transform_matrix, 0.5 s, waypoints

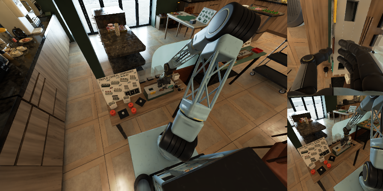R 620 -226 162, 12 2 -99, 98 13 12, 16, tips 0 -20 176, 30 18 178, 0 19 178, -30 19 178. Base. Camera 10 181 937, 57 -18 -80, -30 -96 0
matrix: -0.133 0.983 0.124 0.620 0.991 0.132 0.016 -0.226 0.000 0.125 -0.992 0.162; gripper: 0.016; thumb: 0.000 -0.020 0.176; index: 0.030 0.018 0.178; middle: 0.000 0.019 0.178; ring: -0.030 0.019 0.178
base: 0.000 0.000 0.000

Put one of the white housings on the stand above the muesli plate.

matrix: -0.132 0.987 0.089 0.633 0.991 0.132 0.010 -0.224 -0.002 0.089 -0.996 0.161; gripper: 0.048; thumb: 0.000 -0.038 0.175; index: 0.030 0.036 0.178; middle: 0.000 0.036 0.178; ring: -0.030 0.035 0.178
